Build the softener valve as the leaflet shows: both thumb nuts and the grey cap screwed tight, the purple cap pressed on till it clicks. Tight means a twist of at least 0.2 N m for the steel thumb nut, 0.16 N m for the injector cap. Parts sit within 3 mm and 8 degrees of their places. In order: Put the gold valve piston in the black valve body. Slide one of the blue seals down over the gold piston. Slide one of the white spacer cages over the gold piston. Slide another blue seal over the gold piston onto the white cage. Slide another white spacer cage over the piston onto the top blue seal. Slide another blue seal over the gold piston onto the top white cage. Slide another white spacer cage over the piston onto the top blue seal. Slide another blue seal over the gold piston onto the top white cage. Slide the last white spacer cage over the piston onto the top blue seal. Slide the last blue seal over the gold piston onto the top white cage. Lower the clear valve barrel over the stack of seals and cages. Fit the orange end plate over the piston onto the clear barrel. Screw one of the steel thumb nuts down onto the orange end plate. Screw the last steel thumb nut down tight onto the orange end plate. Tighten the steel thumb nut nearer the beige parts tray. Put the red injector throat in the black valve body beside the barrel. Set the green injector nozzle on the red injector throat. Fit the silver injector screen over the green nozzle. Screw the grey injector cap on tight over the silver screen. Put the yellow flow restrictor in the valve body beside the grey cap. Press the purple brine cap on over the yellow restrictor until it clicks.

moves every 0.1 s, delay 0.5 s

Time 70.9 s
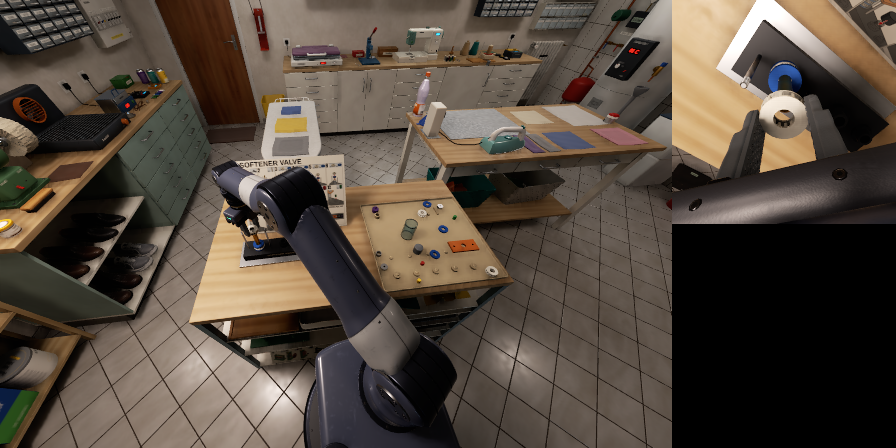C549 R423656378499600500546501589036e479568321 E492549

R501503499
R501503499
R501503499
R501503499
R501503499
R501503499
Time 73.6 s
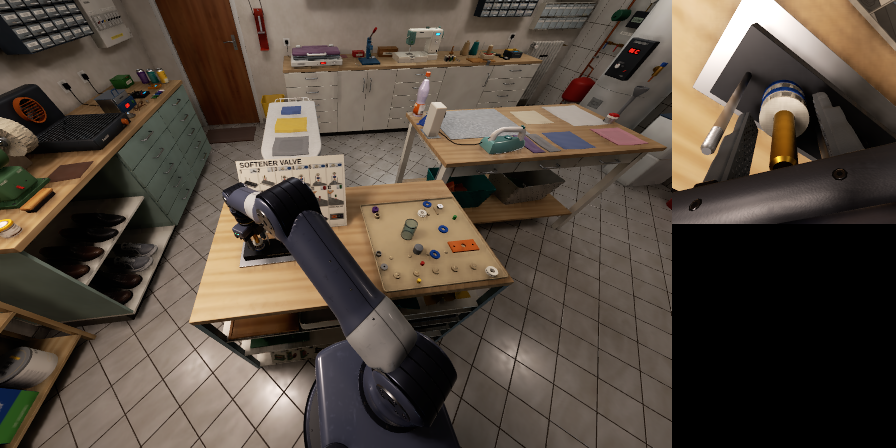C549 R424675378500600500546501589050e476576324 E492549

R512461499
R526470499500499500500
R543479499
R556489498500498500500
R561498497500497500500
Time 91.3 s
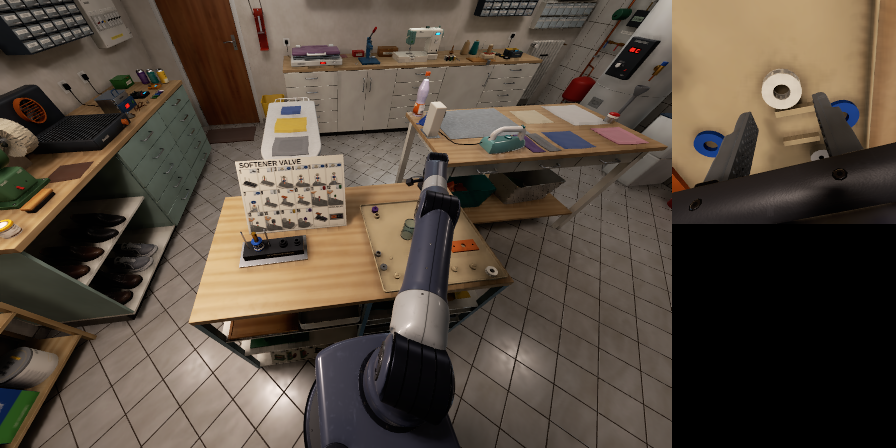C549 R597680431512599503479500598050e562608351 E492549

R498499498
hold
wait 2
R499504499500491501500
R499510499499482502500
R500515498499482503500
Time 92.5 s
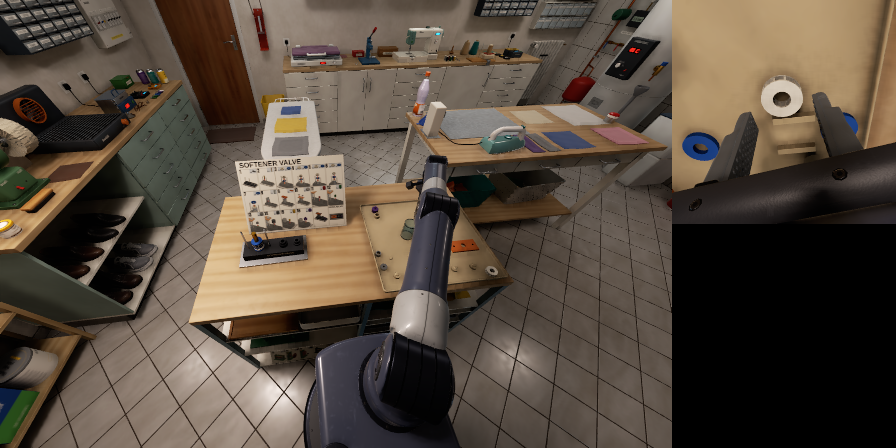C549 R596683431509600503462500593050e563609351 E492549

hold
R500498499500499500480
hold
hold
hold
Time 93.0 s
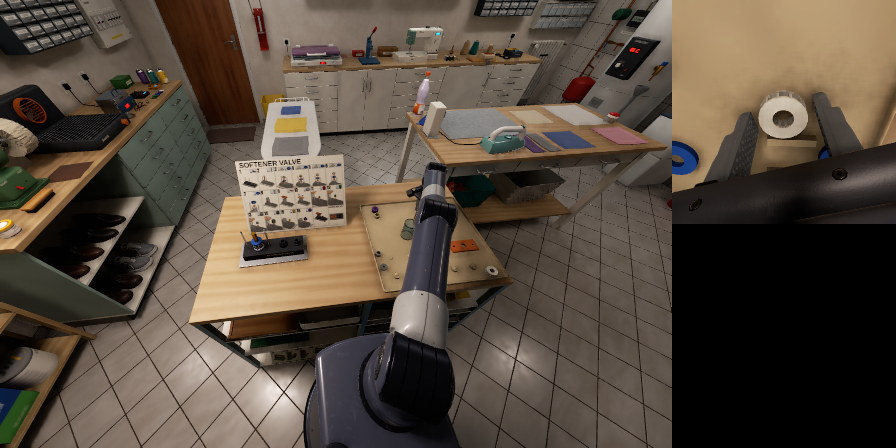C549 R596690431507600504454500589050e563613351 E492549

R499498499
R499489499
R498478499
R491467496500501500490
R480462493500502500500
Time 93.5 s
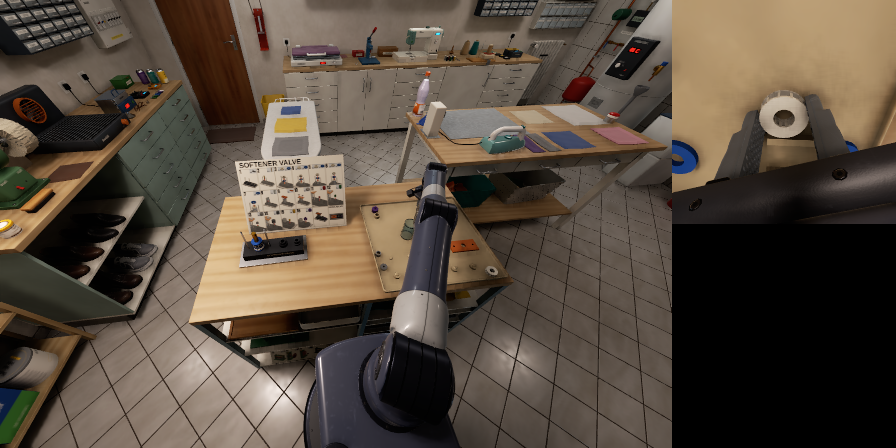C549 R596689431507600504454500589037e563613351 E492549

R464464488500503500500
R450471483500505500500
R442479481500507500500
R439485480499508500500
R439488479499509500500
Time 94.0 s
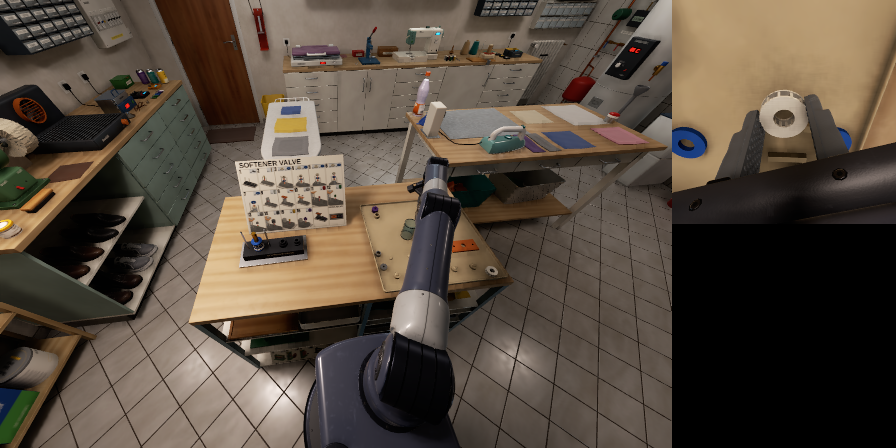C549 R594679430507600504454500589037e560598350 E492549

R439490480500510500500
R439490480500510501500
R439490480499511501500
R440490480499511500500
R439491480500511500500
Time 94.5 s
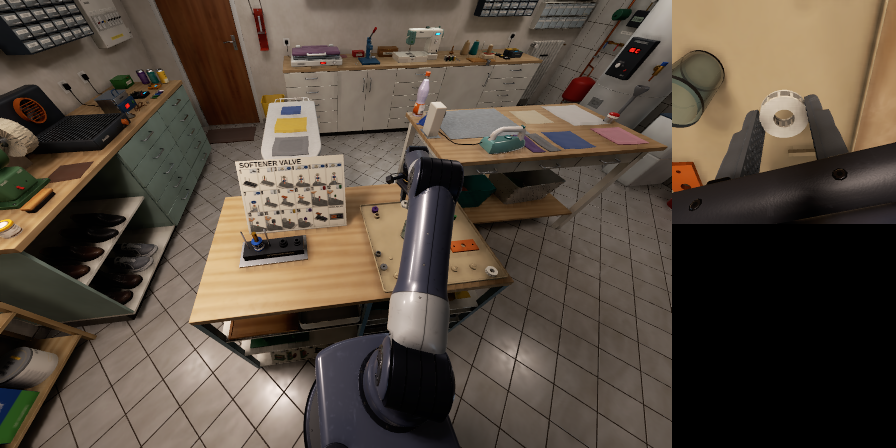C549 R564667421508600503466500594037e544572343 E492549

R439490480500512501500
R439490480500512501500
R440490480500512500500
R439490480500512500500
R439490480500512501500
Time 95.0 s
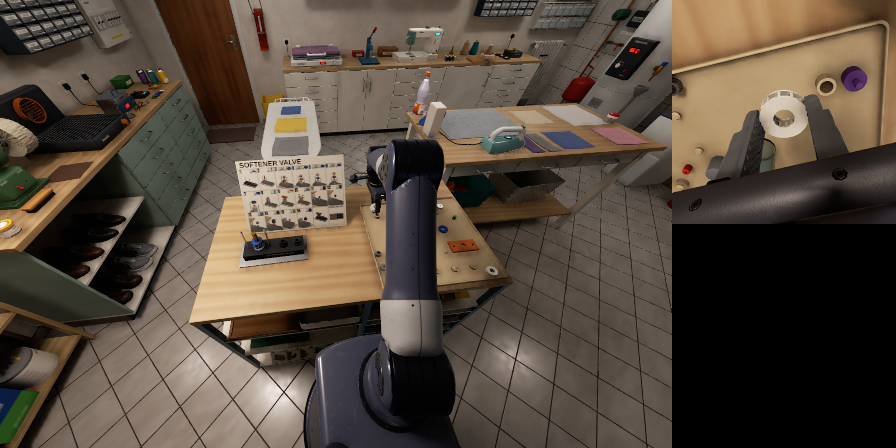C549 R531662411509600501485500599037e527561335 E492549

R440491481500512501500
R439490481500512500500
R440490481500511500500
R440490480500511501500
R440491480500510501500
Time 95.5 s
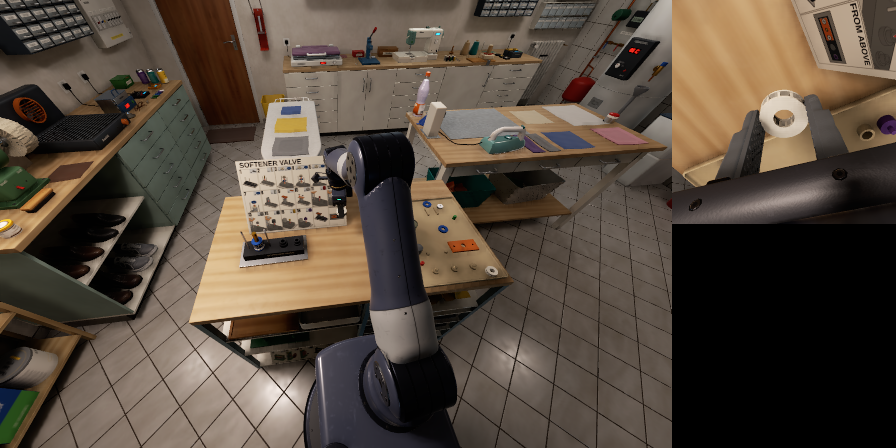C549 R496656400508600500509500600037e511557329 E492549

R439491481500509501500
R440492481500509501500
R443495481500508500500
R447499482500506500500
R457507486500505501500
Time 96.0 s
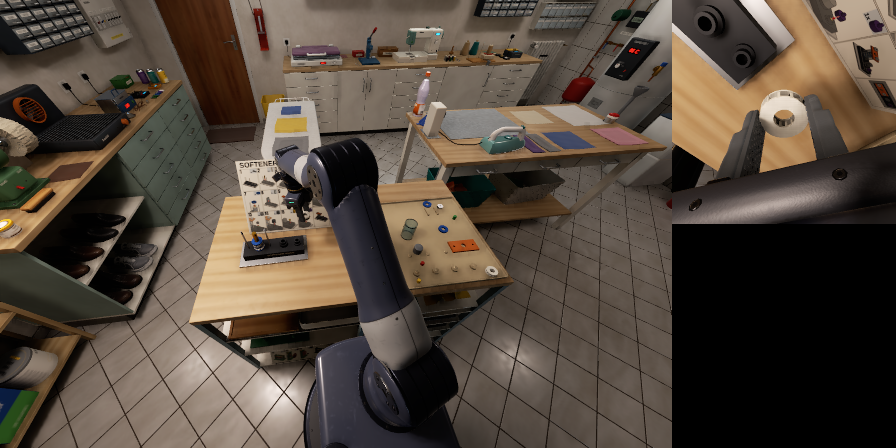C549 R462651390508600498530500595037e495559324 E492549

R469513490500503501500
R483515494500502501500
R494513497
R500507499
hold
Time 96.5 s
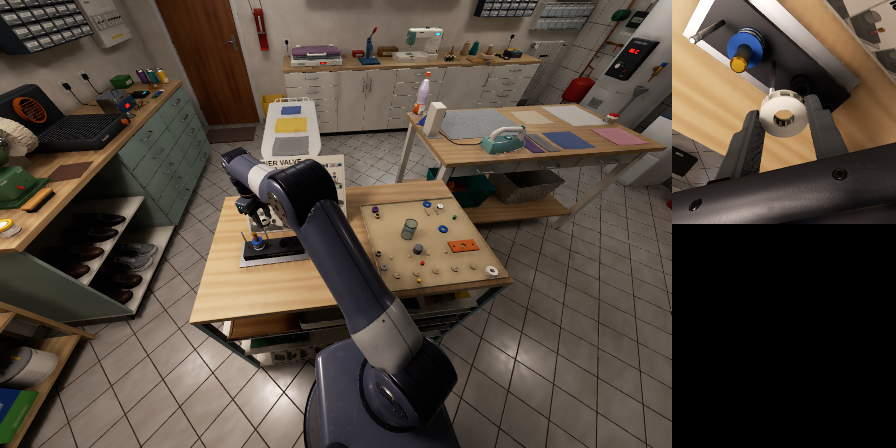C549 R430649380507600497544500590037e480569322 E492549

hold
hold
hold
hold
R503499499
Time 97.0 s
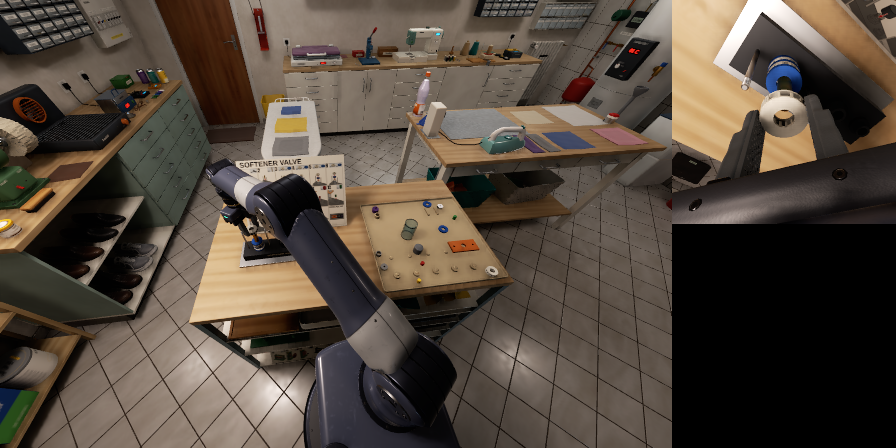C549 R423656378506600496546500589037e477573322 E492549

hold
R502499500
hold
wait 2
R501500499
R501502499
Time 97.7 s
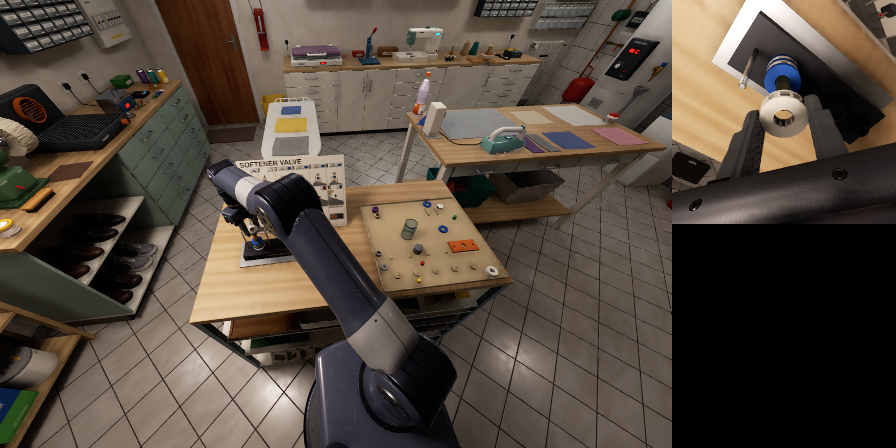C549 R424656378506600496546500589037e477573322 E492549

R501504499
R501504499
R501503499
R501503499
R501503499
R501503499
R501503499
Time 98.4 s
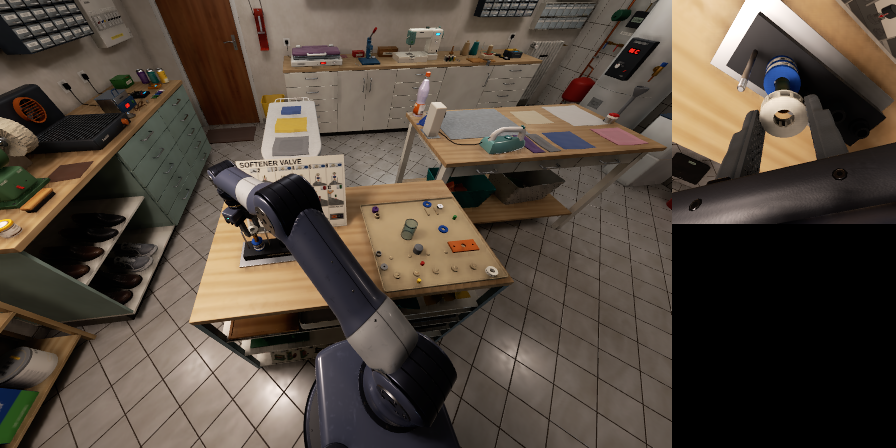C549 R424658378506600496546500589037e477573323 E492549

R501503499
R501502499
hold
hold
hold
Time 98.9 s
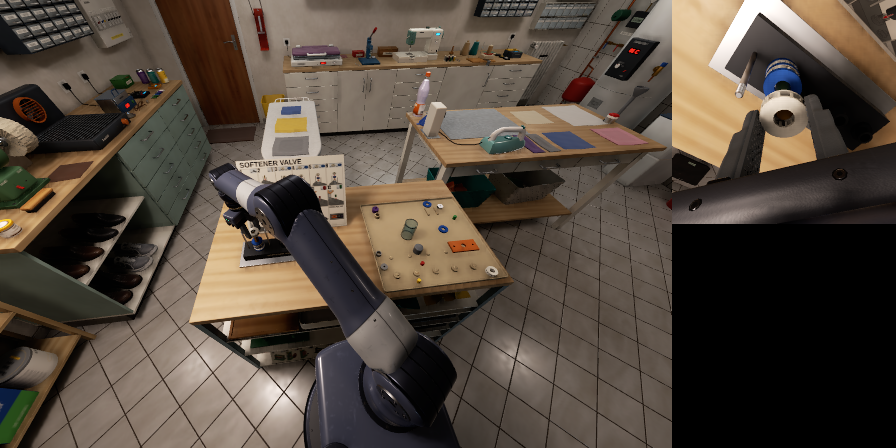C549 R424660378506600496546500589037e476574323 E492549

R502509500
R501519500
R501521499
R501517498
R501509499
hold
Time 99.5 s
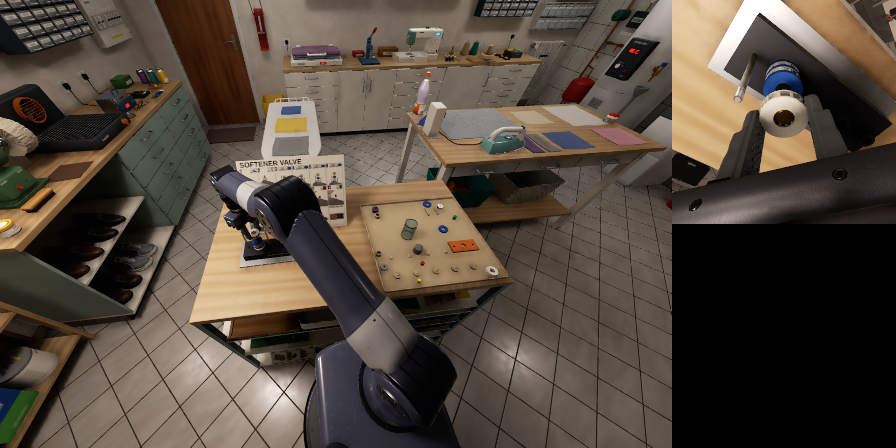C549 R423661378506600496546500589037e476575323 E492549

hold
R501500500500500500514
R501500500500500500513
hold
hold
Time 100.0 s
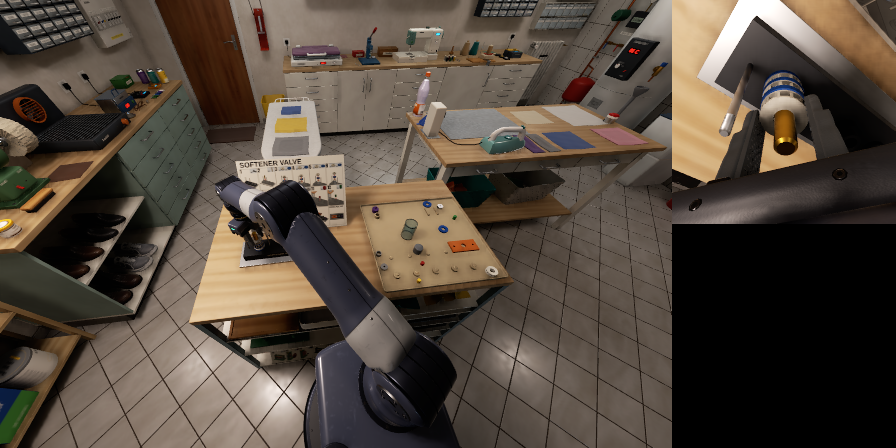C549 R423670378506600496546500589037e475578325 E492549

R501493499
R501483499
R502472499
R503462500
R511460504
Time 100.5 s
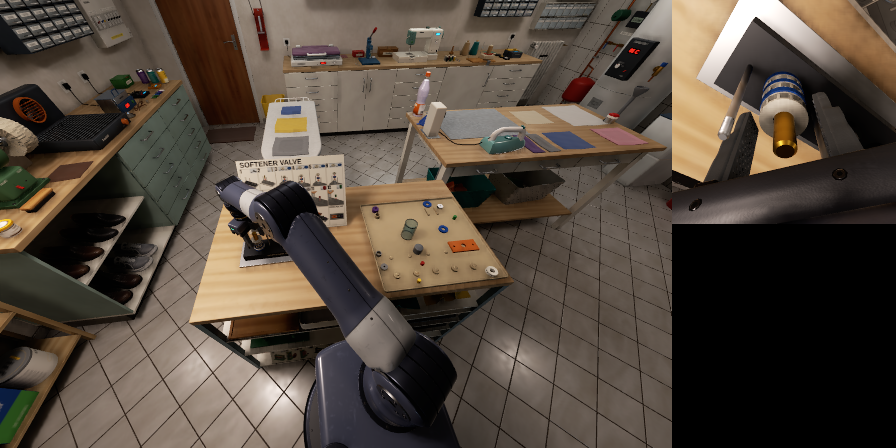C549 R424670378506600496546500589050e475579325 E492549

R523467510500501500500
R538479516500503500500
R550489522500504501500
R557497526501506501500
R558504527501507501500
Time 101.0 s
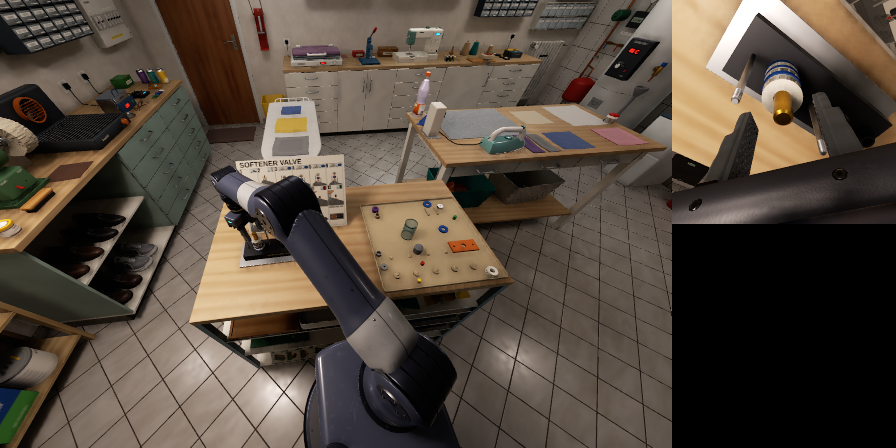C549 R424657378506600496546500589050e478572322 E492549

R559507527501508501500
R559507527501509501500
R557507526501509501500
R558507526501509501500
R559508527502510501500
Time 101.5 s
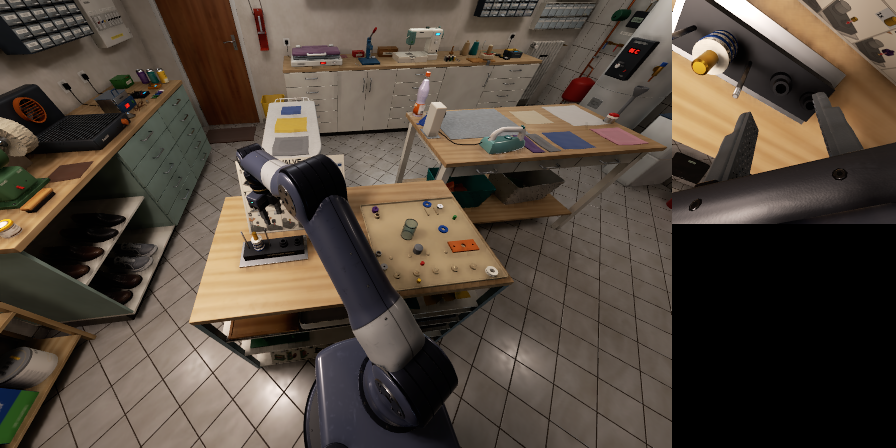C549 R448650390505600497553500585050e493563326 E492549

R559508528502510501500
R558508527502510501500
R559508527502510501500
R558507527502509501500
R558508527501509501500
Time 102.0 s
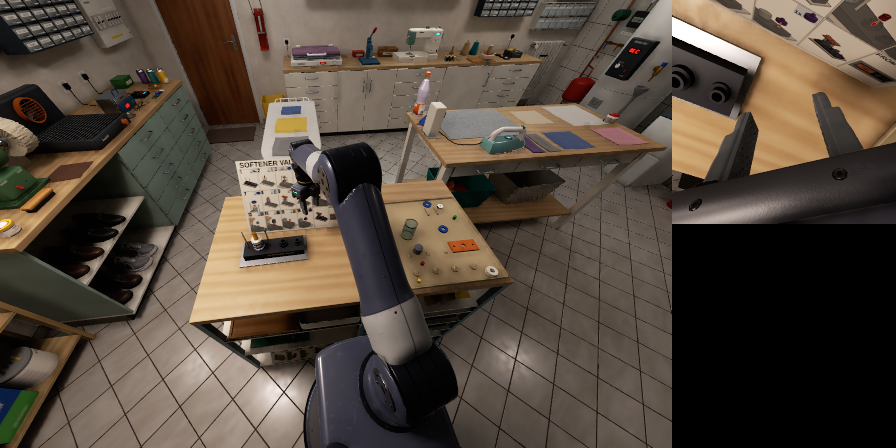C549 R480654405502600498567501575050e508563334 E492549

R558508527501509501500
R557509527502508500500
R557511526502508500500
R552513524502507500500
R545515521501505500500
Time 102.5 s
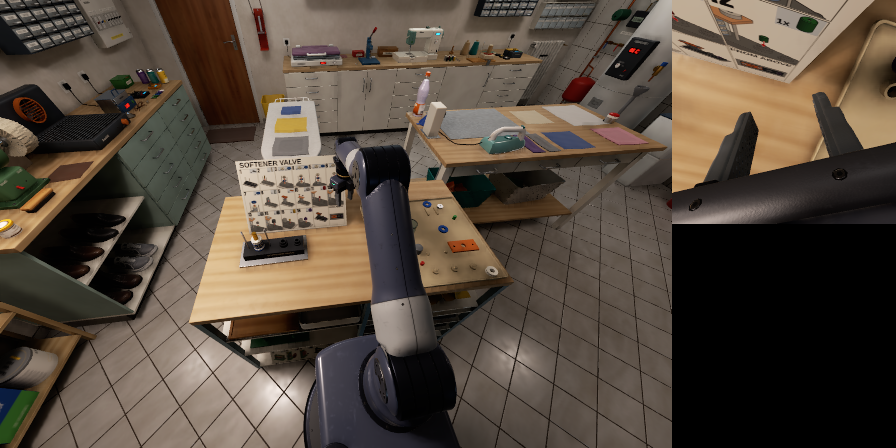C549 R512659421499600500579500561050e524571343 E492549

R535518516501503500500
R524519511501502500500
R513516505
R504510501
R501504500
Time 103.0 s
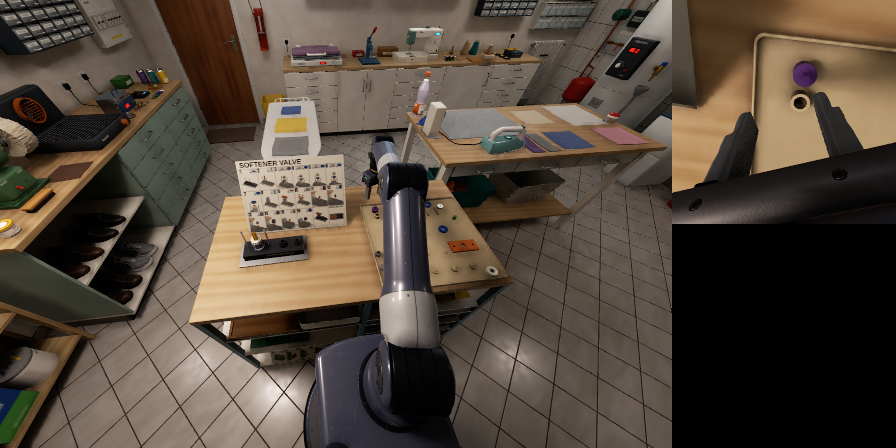C549 R542666435498600503587500549050e539590352 E492549

hold
hold
hold
hold
hold
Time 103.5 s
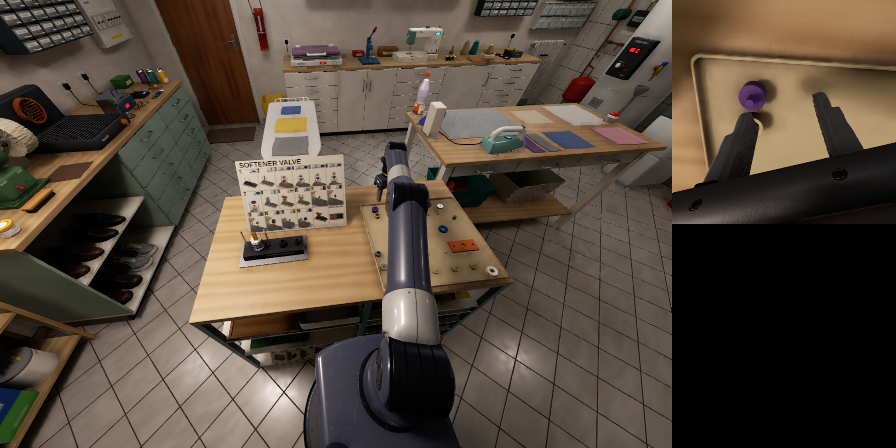C549 R552674439498600503589500547050e542601355 E492549

R499499499
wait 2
R500499498
hold
B500499500
B500493500
B500481500
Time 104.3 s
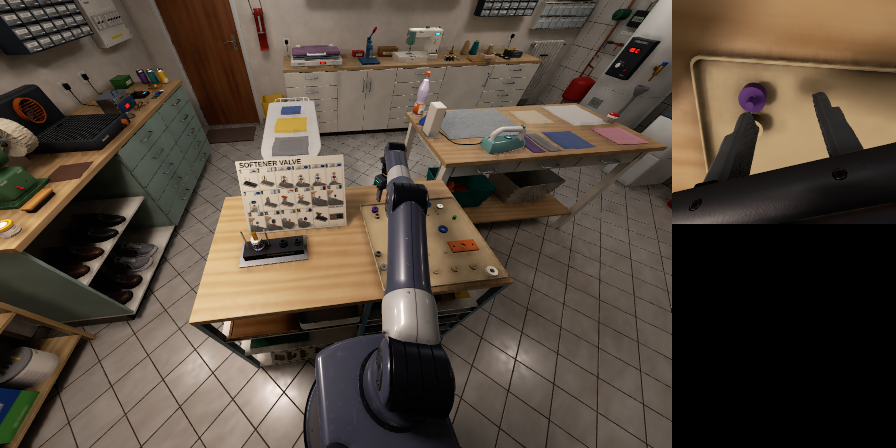C549 R551674440498600503589500547050e542601355 E492549

B499467500
B499455500
B499447500
B499442500
B499441500
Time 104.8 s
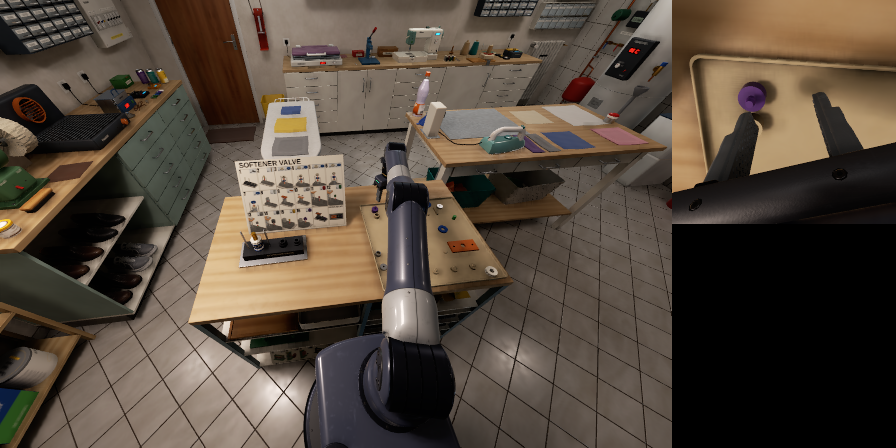C549 R552674439498600503589500547050e545600355 E492549

B499441500
B499447499
B499454500
B500465500
B500479500
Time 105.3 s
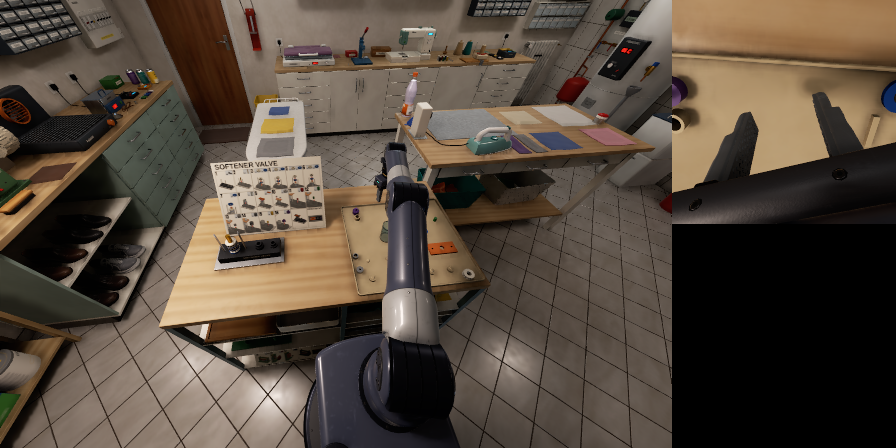C549 R551674439498600503589500546050e546601355 E492549

hold
hold
hold
hold
hold
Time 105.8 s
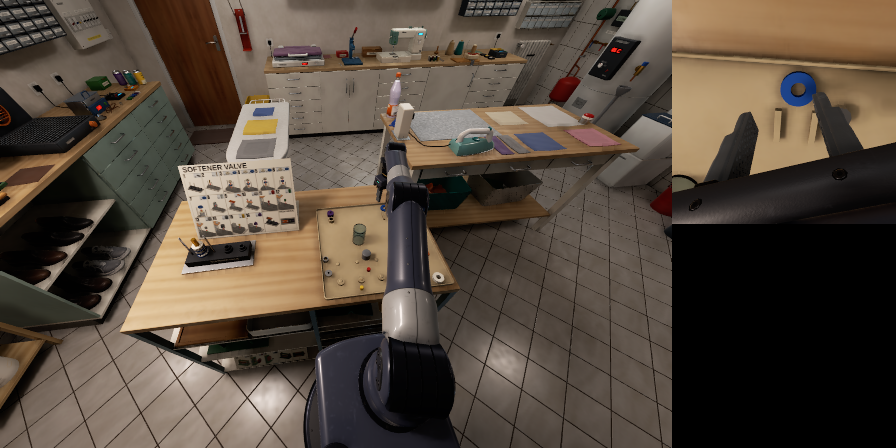C549 R551674439498600503589500547050e542601355 E492549

R500499499
hold
hold
R501506499500502500500
R501514499500503500500
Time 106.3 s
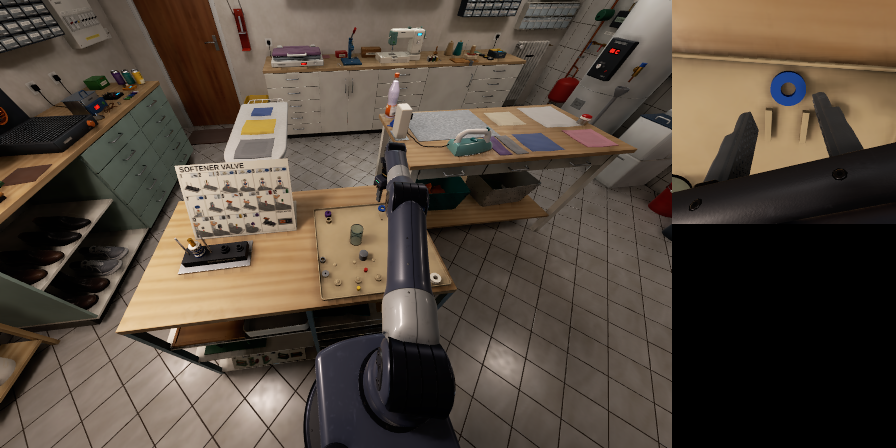C549 R551674439498600503589500547050e542601355 E492549

R502521499500505500500
R502524499500506500500
R501523499500505500500
R500519499
R500513499
R500510499
hold
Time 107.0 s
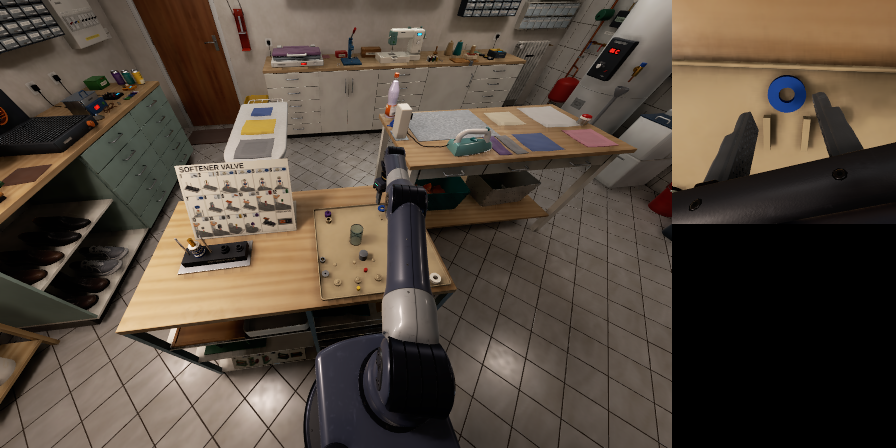C549 R552681439498600503591500541050e543606355 E492549

hold
R500499499
hold
R500499499501500500480
hold
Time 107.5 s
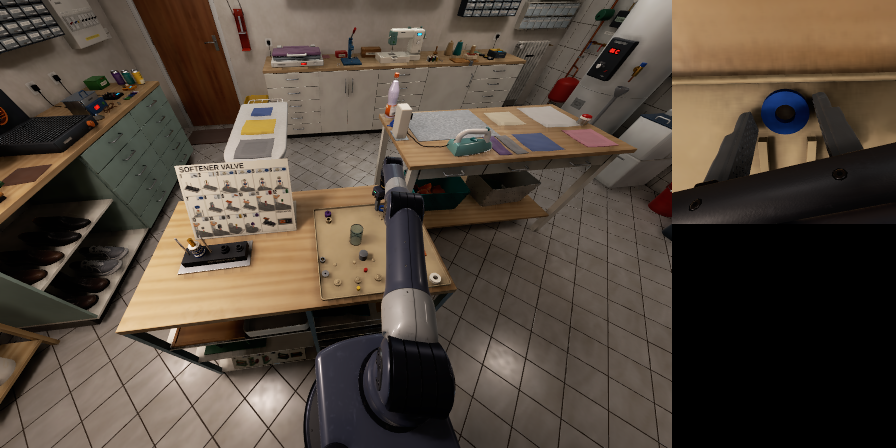C549 R552690439498600503592500538050e543610356 E492549

R500499499500500500500
hold
R500498499
R500490499
R499479498500500500490
R493468495
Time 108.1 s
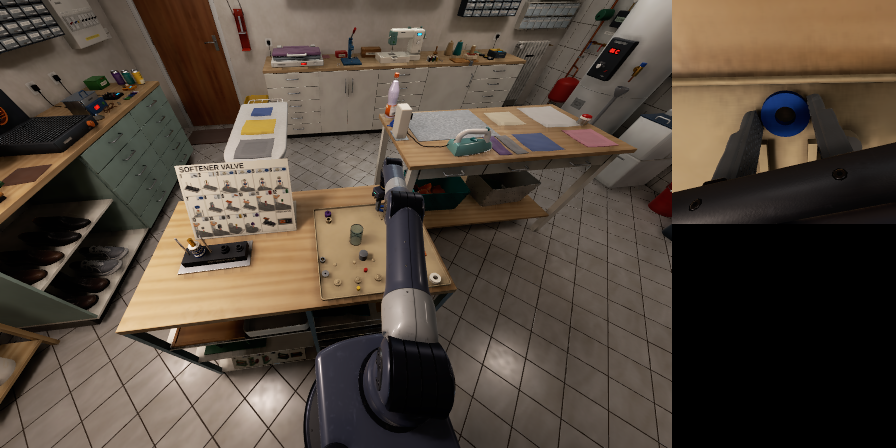C549 R552690440498600504592500538038e543609356 E492549

R484462491500499500500
R470464485500497500500
R456469478500495500500
R449476474500494500500
R446481473499493500500
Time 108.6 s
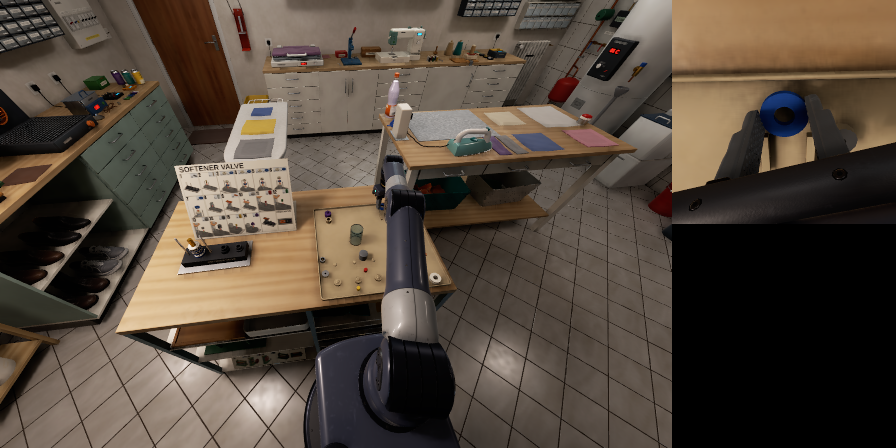C549 R551684439498600504592500538038e542602355 E492549

R446486473499492500500
R444487472500491501500
R445487472500490501500
R446487473500490500500
R446488473500490500500
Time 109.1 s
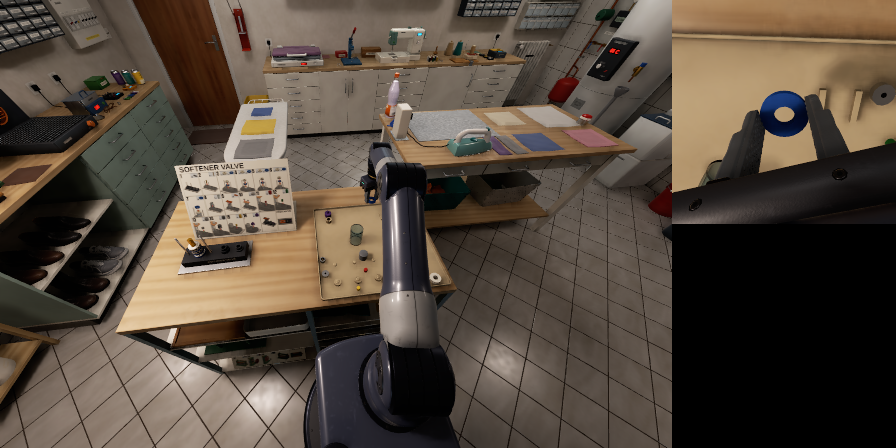C549 R530667429498600504589500546037e530577347 E492549

R444488473500489501500
R445488473499489501500
R446488473499490500500
R445487473500490500500
R446488473500490501500
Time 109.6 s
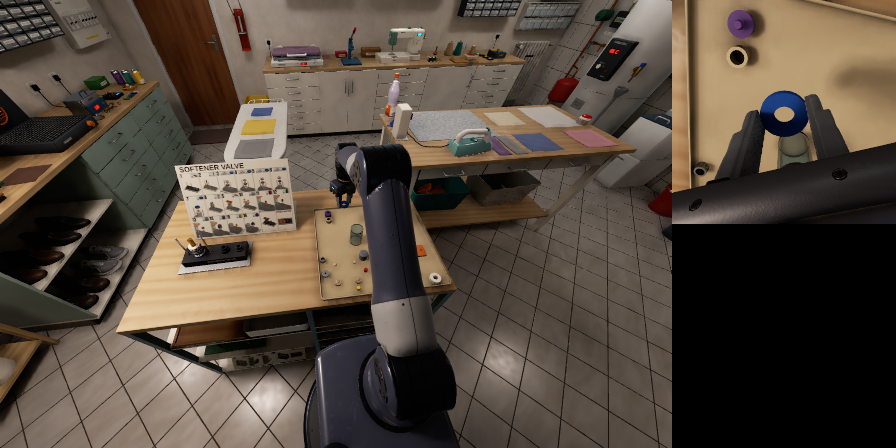C549 R499661415498600504579499561037e515564337 E492549

R445487472500490501500
R447488473500490500500
R445488473500491501500
R446490474500492501500
R448492474500493500500
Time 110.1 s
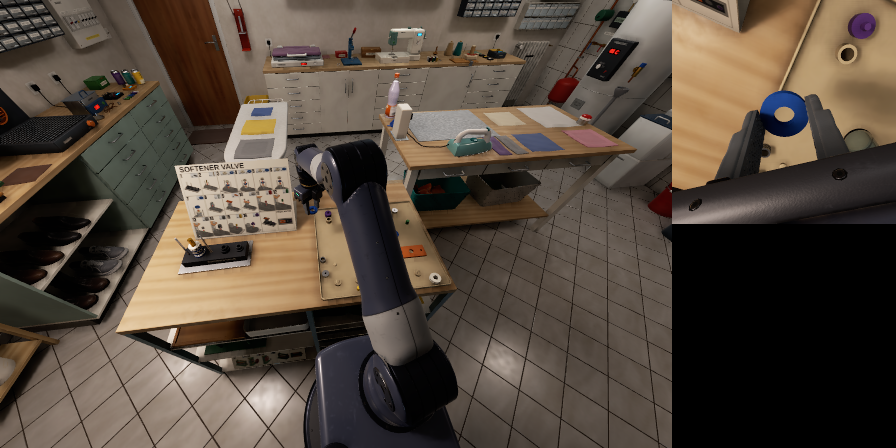C549 R468654400497600503565500576037e501560328 E492549

R452496475500494500500
R461502480500495501500
R470508485500497501500
R482511491
R493510495
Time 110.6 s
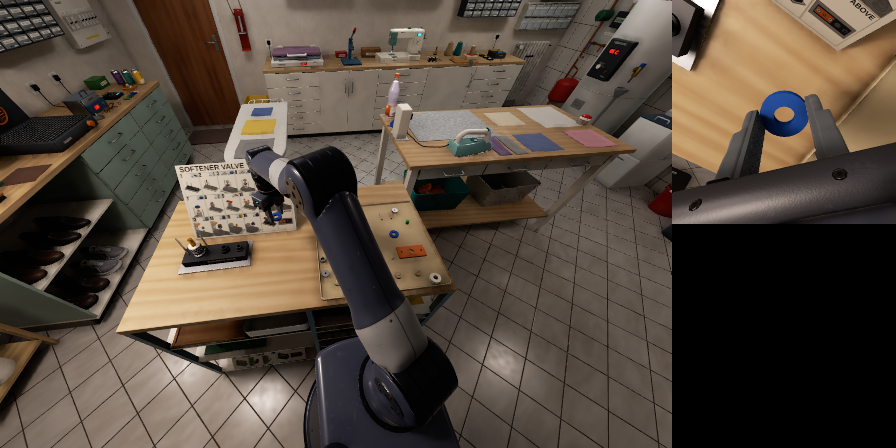C549 R438649386496600502551500586037e487561321 E492549

R499506498
hold
hold
R502499499500499500500
hold
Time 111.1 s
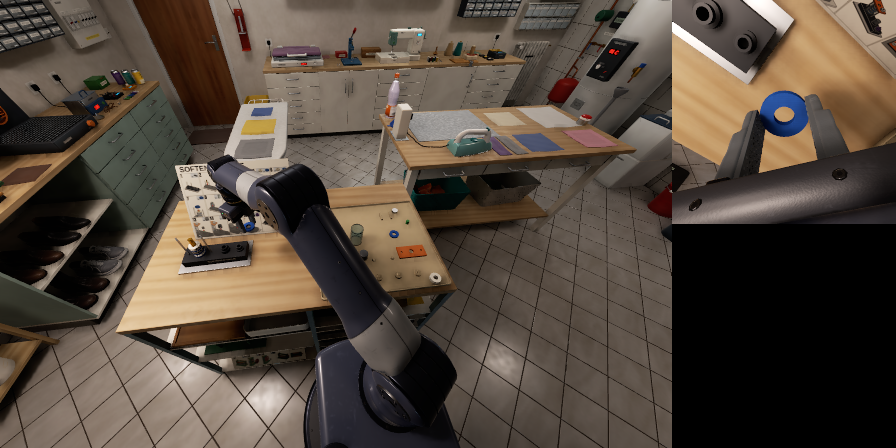C549 R421652377496600502546500589037e480567319 E492549

hold
hold
hold
hold
R502498500
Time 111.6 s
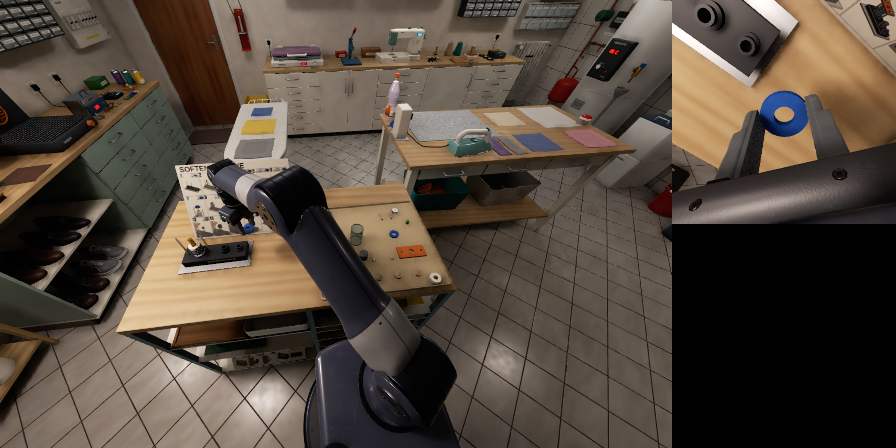C549 R420653377496600502545500589037e479567319 E492549

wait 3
B500503500
B500513500
B501527500
B501540499
B501550499
B501556500
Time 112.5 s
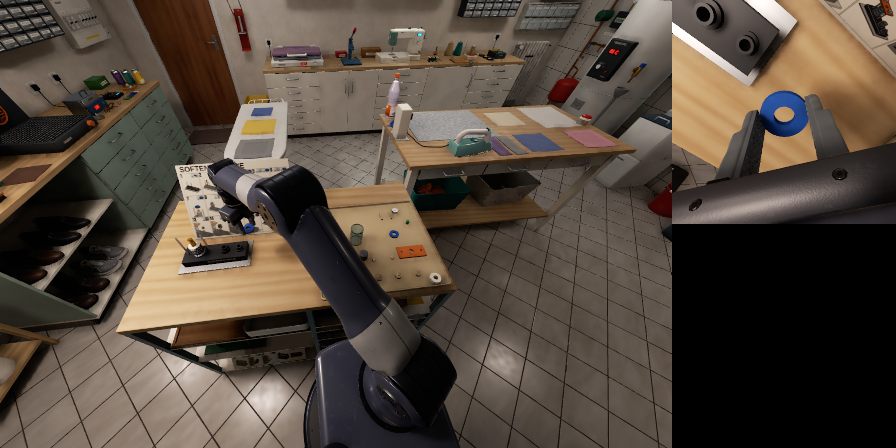C549 R420653377496600502545500589037e479567319 E492549

B501559500
B501557499
R502499499 B501552499
B501545500
B500533500
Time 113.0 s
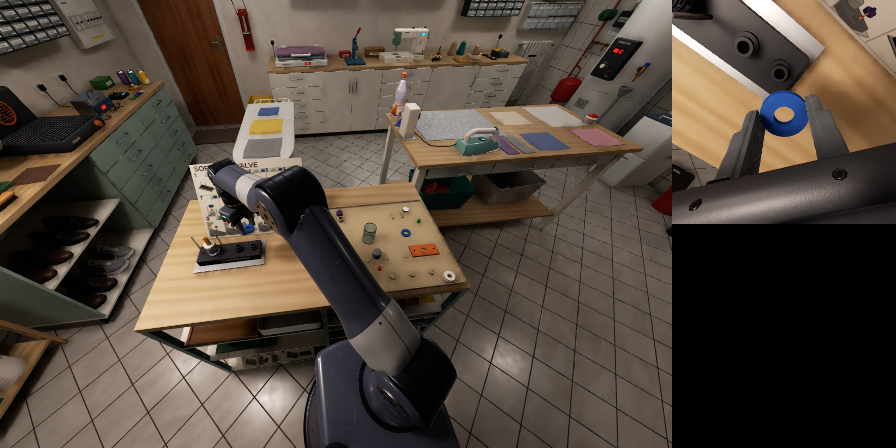C549 R420653377496600502545500589037e475567319 E492549

B500519500
hold
hold
hold
hold
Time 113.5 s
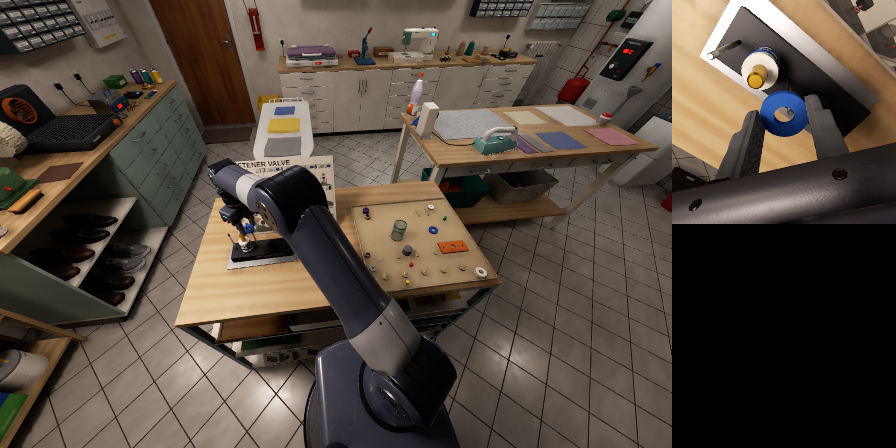C549 R421653377496600502545500589037e479566319 E492549

R500499499
R500500499
R499502499
R498503499
R498503499
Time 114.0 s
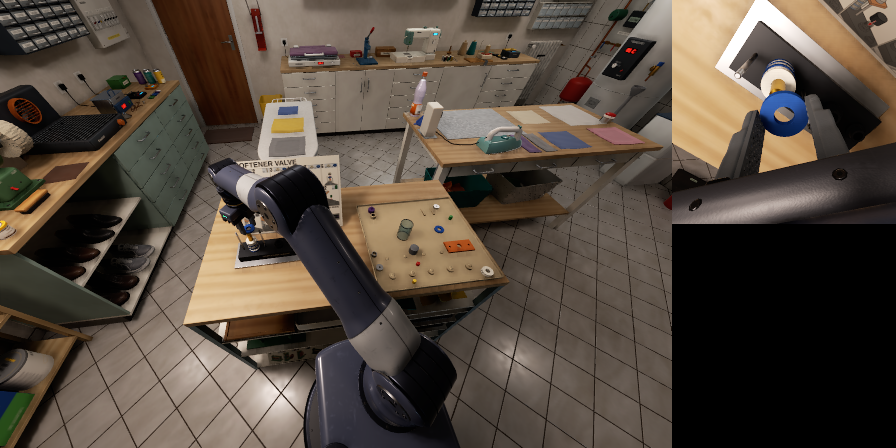C549 R421653377496600502546500589037e479567319 E492549

R498503498
R499504498
R500504499
R501505500
R501505499
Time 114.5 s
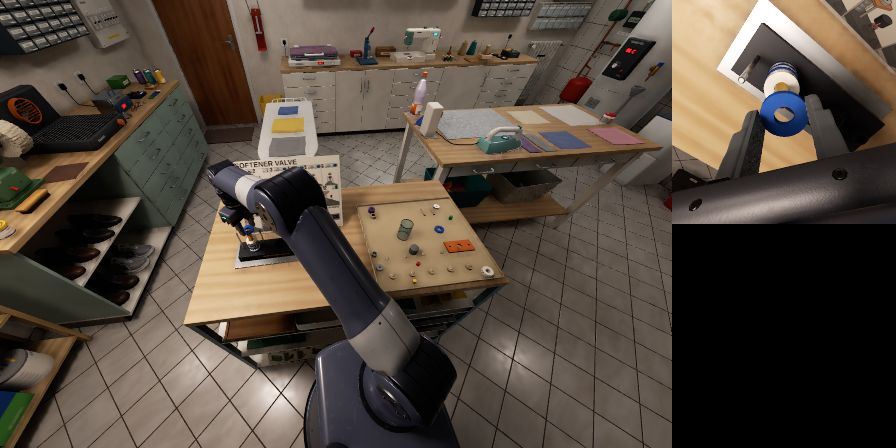C549 R420654377496600502545500589037e479568319 E492549

R501504499
R501504499
R501504499
R501504499
R501505499
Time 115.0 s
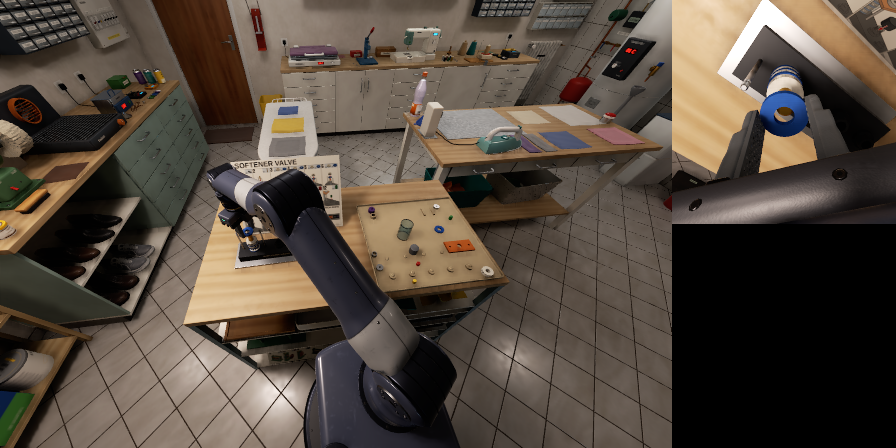C549 R419657377496600502545500589037e478569320 E492549

R501507499
R501510499
R501507499
R502504499
R502504499
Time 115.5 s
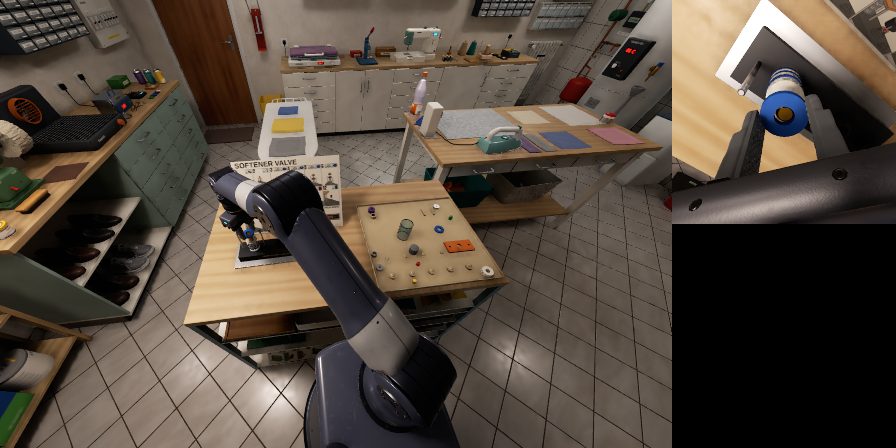C549 R419659377496600502546500589037e477570320 E492549

R501504499
R501504499
R501504500
R501504500
R501504499
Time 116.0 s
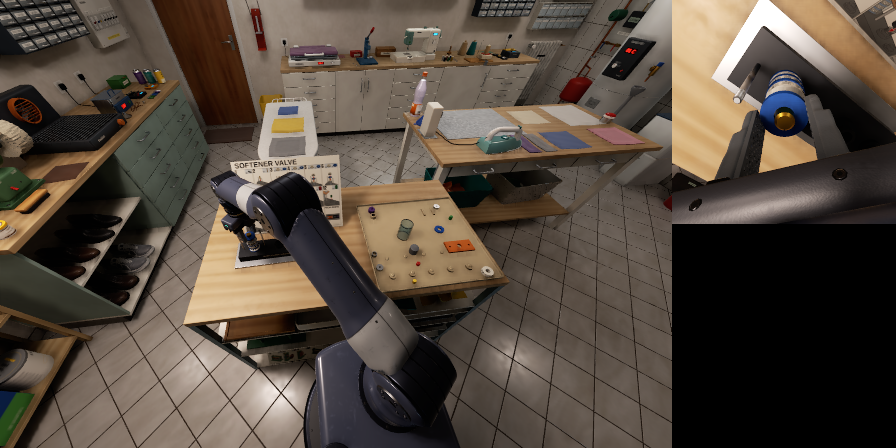C549 R419663377496600502545500589037e477571321 E492549

R501504499
R501503499
hold
hold
R501500499500500500514
